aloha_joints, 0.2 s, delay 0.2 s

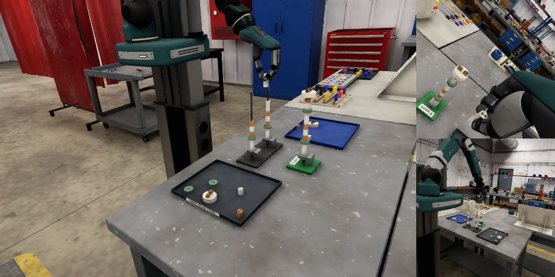R joints -87 29 116 -3 -1, 73 543 306, 1 0 -100, 4 100 0, 5, tips 15 36 124, 21 59 125, 4 51 125. Torso joints 827. Base. Camera 772 908 473, -69 -59 -42, -62 78 -8
[-1.520, 0.514, 2.033, -0.054, -0.014, 0.05, 0.015, 0.036, 0.124, 0.021, 0.059, 0.125, 0.004, 0.051, 0.125, 0.827, 0.000, 0.000, 0.000]

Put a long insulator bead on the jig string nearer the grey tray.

[-1.551, 0.427, 2.222, -0.158, -0.025, 0.00, 0.015, 0.042, 0.123, 0.021, 0.056, 0.124, 0.004, 0.049, 0.124, 0.827, 0.000, 0.000, 0.000]
